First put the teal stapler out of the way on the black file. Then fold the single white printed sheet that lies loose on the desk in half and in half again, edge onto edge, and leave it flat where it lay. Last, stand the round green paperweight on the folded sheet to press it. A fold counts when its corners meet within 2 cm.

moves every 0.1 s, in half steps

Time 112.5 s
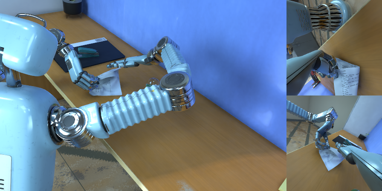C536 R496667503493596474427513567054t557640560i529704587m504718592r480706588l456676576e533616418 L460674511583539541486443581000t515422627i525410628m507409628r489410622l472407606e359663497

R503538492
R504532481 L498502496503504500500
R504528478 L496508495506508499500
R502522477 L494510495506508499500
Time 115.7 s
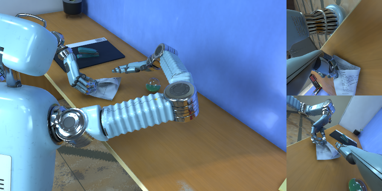C536 R500670500497598478439515577054t557640560i529704587m504718591r480706588l456676576e536619410 L459676509587535535493438578000t515421627i525410628m507409628r489410622l472407606e358665497

R504506505510520493500e512522474
R494502511515520496500e513534472
R484498515520516500500e513540480
R471498516520514503500e512544484
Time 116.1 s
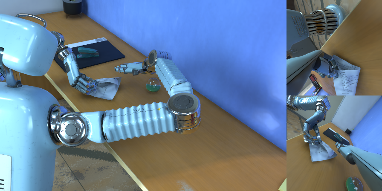C536 R498671504497600491451507587054t557640560i529704587m504718591r480706588l456676576e538626405 L459676509587535535493438578000t515421627i525410628m507409628r489410622l472407606e358665497

R457490518522512507500e510546493
R446486520524506511500e510546497
R437480518525502513500e508546506
R433476513524498515500e506548512
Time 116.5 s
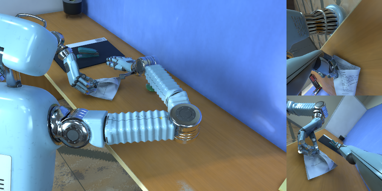C536 R486667509489599509455487588054t557640560i529704587m504718591r480706588l456676576e540635405 L459676509587535536493438578000t515421627i525410628m507409628r489410622l472407606e358665497

R431472509521496515500e505542516
R436474505518494513500e502536517 Le503502500
R444476501516494512500e500530517
R457480498512494511500e499526514
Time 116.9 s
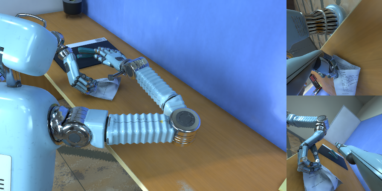C536 R472662510480596521454472584054t557640560i529704587m504718591r480706588l456676576e541642409 L459676509587535536493438578000t515421627i525410628m507409628r489410622l472407606e358665497

R471488499507496508500
R487494500
hold
hold
hold
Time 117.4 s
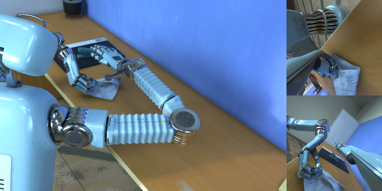C536 R469661511477595522453469583054t557640560i529704587m504718591r480706588l456676576e541644410 L459676509587535535493438578000t515421627i525410628m507409628r489410622l472407606e358665497

hold
Rt501500500i500499501
R498500499t514491507i499493510m500496505r500499501
Rt525467529i498480524m501481521r502493509l501499503
Rt514437552i496462534m502459531r505481521l504497508
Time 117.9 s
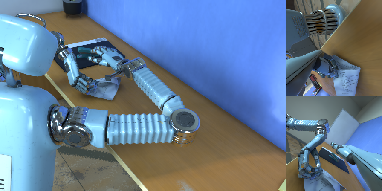C536 R469661510477595522453469583060t577622578i528690605m505705606r481701594l456675577e541644410 L459677509587535535493438578000t515421627i525410628m507409628r489410622l472407606e358665497

Rt475414559m502448527r507460529l510490517
Rt441418540i498475515m501463514r506462522l514483522
Rt445443514i499486506r503473512l511487516
Rt471471499m500492500r501488504
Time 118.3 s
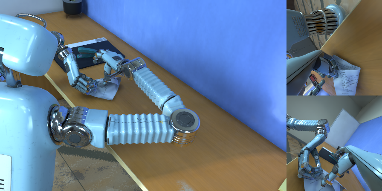C536 R469661510477595522453469583108t524530628i525657627m506660627r488659622l469658601e541644410 L459677509587535535493438578000t515421627i525410628m507409628r489410622l472407606e358665497

Rt488488497m500495500l503497503
hold
R500504500
R500524500
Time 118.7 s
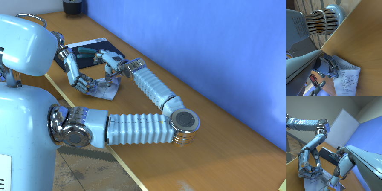C536 R469662511477595522453469583108t517523626i525655627m506656627r488656623l472656603e541644410 L459676509587535535493438578000t515421627i525410628m507409628r489410622l472407606e358665497

R502546501t499500500
R502556501
R502554501
R500542500
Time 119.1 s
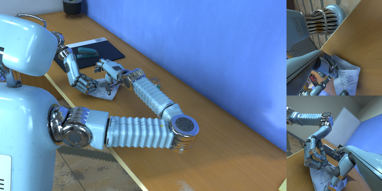C536 R470673511477595522453469583108t516523627i525655627m506656627r488656623l472656603e541650409 L459677509587535535493438578000t515421627i525410628m507409628r489410622l472407606e358665497

R500532500
R500528500
R500522500
R498512499
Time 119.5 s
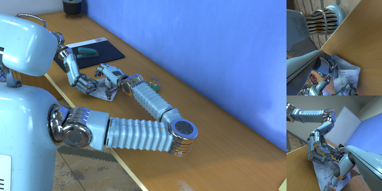C536 R470678511477595522453469583108t516523626i525655627m506656627r488656623l472656603e540653408 L459676509587535536493438578000t515421627i525410628m507409628r489410622l472407606e358665497

R502506501
R510506510 L498496503497498498500
R519504519 L498490506491496496500
R522504524 L497488508489494494500
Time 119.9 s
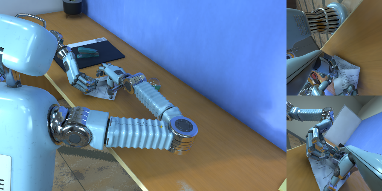C536 R472678514478595521453470583108t517523626i525655627m506656627r488656623l472656603e540652410 L458675510587535536490442581000t515421627i525410628m507409628r489410622l472407606e358665496

R523504527 L497490508494494495500
R521504525 L496494505497498498500
R518504526 L499498502498500499500
R518504526
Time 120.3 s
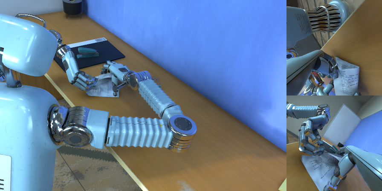C536 R476678519477595521453470583108t517523626i525655627m506656627r488656623l472656603e540653413 L458674510587534537488444582000t515421627i525410628m507409628r489410622l472407606e357666496

R518504523
R509504514
hold
R500504500t498500499
hold
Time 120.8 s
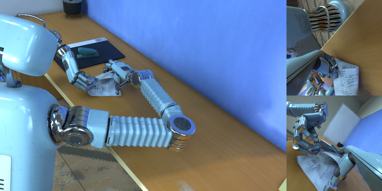C536 R478678522477595521453470583108t517523626i525655627m506656627r488656623l472656603e540655415 L458674510587534537487444582000t515421627i525410628m507409628r489410622l472407606e357666496

Rt499507500i500492500m500492500r500493500l500496503
R501506498t500507502i500487500m500488500r500488500l500491503
R502506497500502500500t500511501i500488500m500488500r500488500l500490502
R504508495500504500500t500511500i500488500m500488500r500488500l500488500
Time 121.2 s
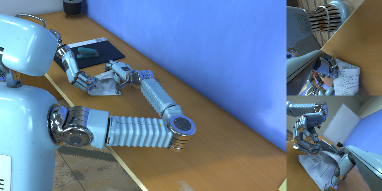C536 R479679521478595521454471584098t516530628i525644627m506644627r488645623l472646607e540654414 L458674510587534537487444582000t515421627i525410628m507409628r489410622l472407606e357666496

R502508497500504500500t500513500i500487500m500488500r500488500l500489499
R502508497500504500500m500489500r500490500l500491499
R504510495500504500500i500501501m500495500r500495500
R505506494500504500500t501506499i500505501m500497500r500498500
